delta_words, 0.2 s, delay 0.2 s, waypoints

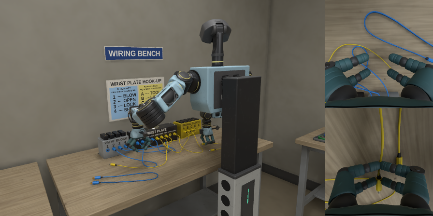R 297 550 1439, 7 100 2, 24 0 -97, 0, tips 19 -4 110, 19 7 110, -19 11 107, -19 -12 107. L -136 459 1136, 5 100 -7, -84 0 -54, 34, tips 19 25 110, 19 -25 110, -19 -25 109, -19 25 109. Base. Camera 574, -1 19 98, 100 3 0

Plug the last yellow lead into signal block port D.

R right 6 up 45 away 32 cw 11 tipright 1t500510492i500486488m500489492r500512492 L right 0 tipaway 0 open 1t500501500i500499500m500499500r500501500 B500500500
